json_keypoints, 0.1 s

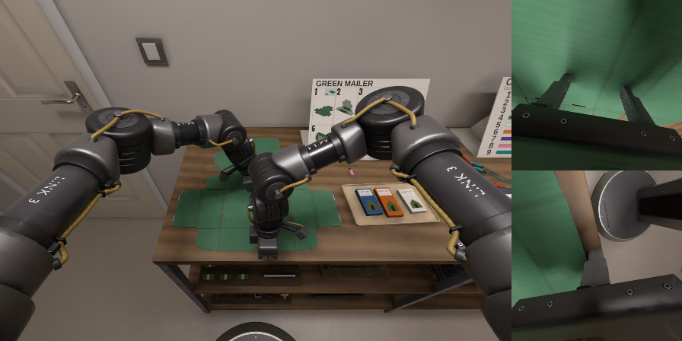R 356 -29 14, -17 0 -99, -99 0 17, 0. L 580 -21 17, 0 -35 -94, 100 0 0, 80. Base. Head 0 49. Camera 125 1 633, 66 0 -75, 0 -100 0
{"right": {"points": [376.8, -28.1, 131.9, 366.3, -28.5, 11.9, 346.6, -28.5, 15.3]}, "left": {"points": [579.2, 20.3, 129.8, 629.4, -21.2, 17.4, 529.6, -21.7, 17.3]}, "base": [0.0, 0.0, 0.000], "head": [0.002, 0.849]}

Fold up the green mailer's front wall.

{"right": {"points": [380.2, -29.1, 131.8, 369.5, -29.5, 11.8, 349.5, -29.5, 15.3]}, "left": {"points": [578.8, 19.8, 118.9, 628.7, -21.6, 6.2, 528.7, -21.4, 6.2]}}
